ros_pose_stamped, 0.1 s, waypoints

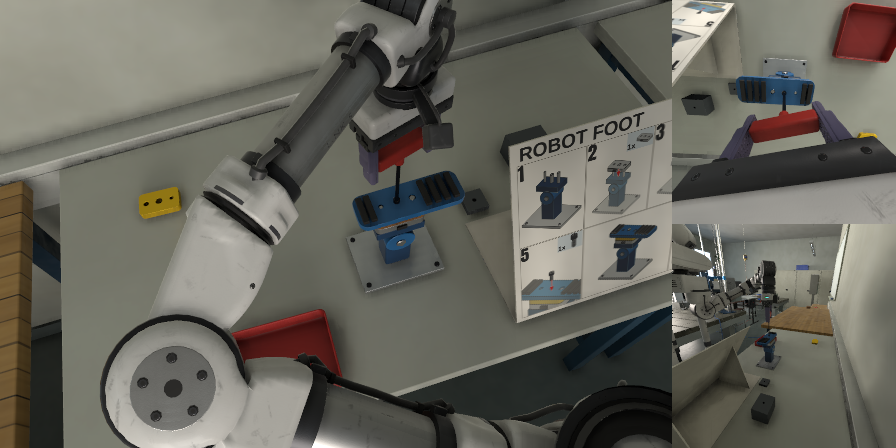R 631 -95 272, 0 0 -100, 3 100 0, 75. Base. Camera 330 163 785, 45 -23 -86, -57 -82 -8
pose: {position: {x: 0.6308, y: -0.0951, z: 0.2719}, orientation: {x: 0.014, y: 1.000, z: -0.002, w: 0.002}}
gripper: {position: 0.0755}
base: {forward: 0.0000, left: 0.0000, turn_left: 0.000}

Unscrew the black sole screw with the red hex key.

pose: {position: {x: 0.6315, y: -0.0939, z: 0.2689}, orientation: {x: -0.325, y: 0.946, z: -0.002, w: 0.002}}
gripper: {position: 0.0656}
base: {forward: -0.0001, left: 0.0002, turn_left: 0.000}
